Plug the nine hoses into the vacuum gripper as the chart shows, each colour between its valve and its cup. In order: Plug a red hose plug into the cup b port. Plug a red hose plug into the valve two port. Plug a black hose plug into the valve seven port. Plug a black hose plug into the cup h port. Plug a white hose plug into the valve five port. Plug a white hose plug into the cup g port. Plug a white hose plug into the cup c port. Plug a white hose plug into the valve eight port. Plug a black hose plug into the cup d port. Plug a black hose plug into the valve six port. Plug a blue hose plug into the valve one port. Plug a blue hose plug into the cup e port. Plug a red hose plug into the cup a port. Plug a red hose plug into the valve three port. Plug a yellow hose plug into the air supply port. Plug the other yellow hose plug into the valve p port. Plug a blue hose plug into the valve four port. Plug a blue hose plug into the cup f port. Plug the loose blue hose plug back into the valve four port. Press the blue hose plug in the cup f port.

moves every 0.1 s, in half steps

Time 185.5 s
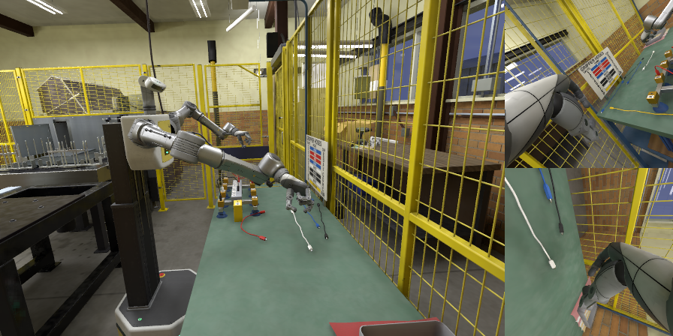C513 R539590469495564423599511502012t516531622i518571624m507547580r489543572e440526471 L487561722537588470430548553013t516470622i518429623m507453581r490456571e375490749

R531592483488496476500
R524582486490496483500
R518562488493496486500
R508534494
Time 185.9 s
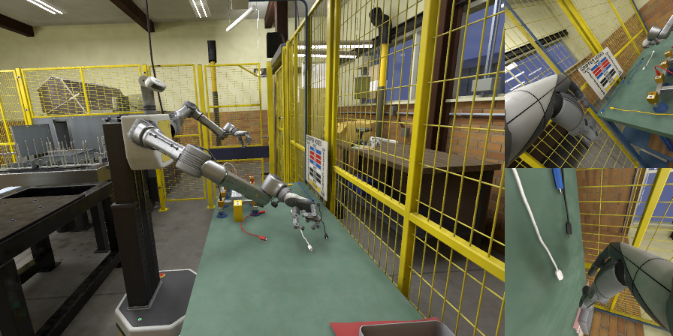C513 R546607466504558419600497504012t516531622i518571624m507547580r489543572e442539477 L487561722537588470430548553013t516470622i518429623m507453581r490456571e375489749

hold
hold
hold
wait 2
R499500498
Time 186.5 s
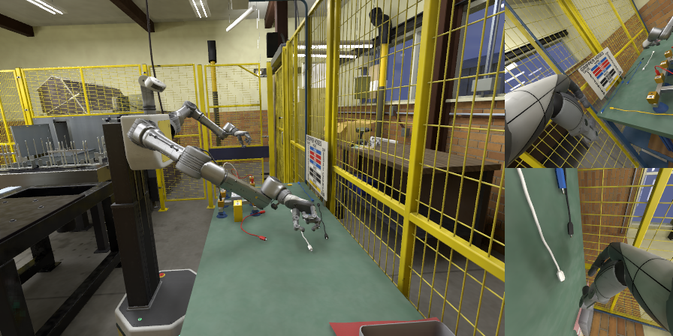C513 R546607466505558419600497504012t516531622i518571624m507547580r489543572e442541478 L487561722538588470430548553013t516470622i518429623m507453581r490456571e375489749

R501498496
hold
hold
hold
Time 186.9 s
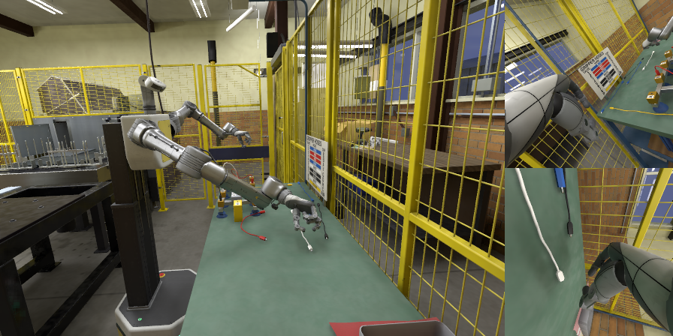C513 R547607466505558419600497504012t516531622i518571624m507547580r489543572e442541478 L487561722538588470430548553013t516470622i518429623m507453581r490456571e375489749

R500522494
R503546488499502498500
R505560487
R505560489
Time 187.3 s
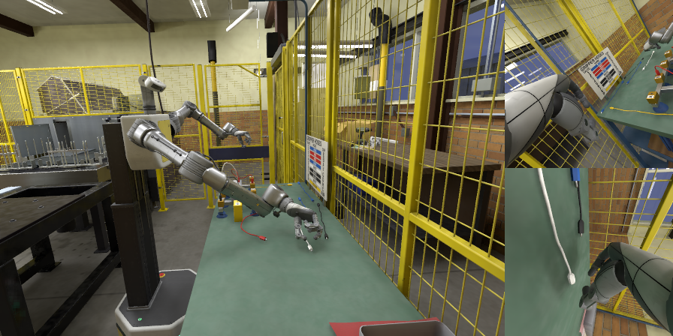C513 R548617464505557418600496503012t516531622i518571624m507547580r489543572e443547482 L487561722538588470430548553013t516470622i518429623m507453581r490456571e375489749

R500552492500500500500
R497542495e509528529
R497530497
R498520500
